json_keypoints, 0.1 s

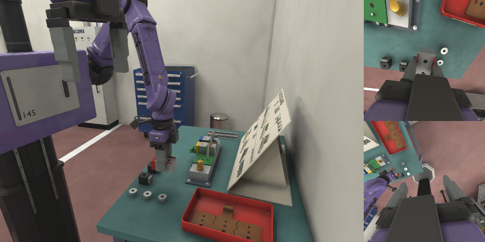R 478 -105 424, 0 0 -100, 0 -100 0, 94. L 428 151 95, 0 0 -100, 17 -98 0, 38. Base. Camera 773 -366 468, -44 82 -35, 88 47 -2
{"right": {"points": [478.4, -105.4, 544.3, 478.4, -48.4, 424.3, 478.3, -162.4, 424.3]}, "left": {"points": [427.1, 151.1, 214.9, 432.7, 122.7, 94.9, 422.6, 179.5, 94.8]}, "base": [0.0, 0.0, 0.000]}

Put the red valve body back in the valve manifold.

{"right": {"points": [478.1, -105.2, 544.4, 478.3, -48.2, 424.4, 478.1, -162.2, 424.4]}, "left": {"points": [432.1, 162.0, 260.3, 436.7, 136.6, 140.3, 427.7, 187.5, 140.3]}, "base": [0.2, 0.0, 0.000]}
